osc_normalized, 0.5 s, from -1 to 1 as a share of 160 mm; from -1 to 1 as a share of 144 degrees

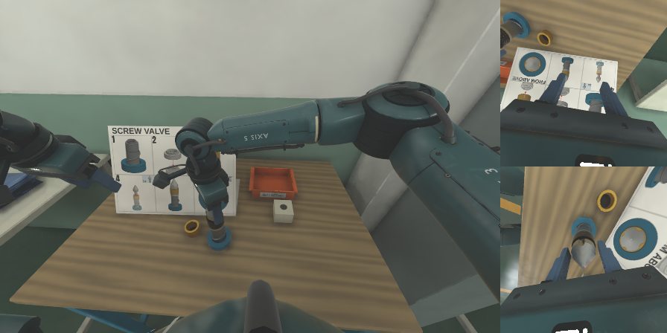R 380 113 140, -1 0 -100, 81 58 -1, 50. L 364 352 236, 34 -3 -94, 8 100 0, 63. Base. Camera 116 4 494, 79 4 -61, 5 -100 0

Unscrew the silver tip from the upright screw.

[0.007, -0.001, -0.003, 0.000, -0.004, -0.416, 0.09, 0.000, 0.000, 0.000, 0.000, 0.000, 0.000, -0.14, 0.000, 0.000, 0.000]
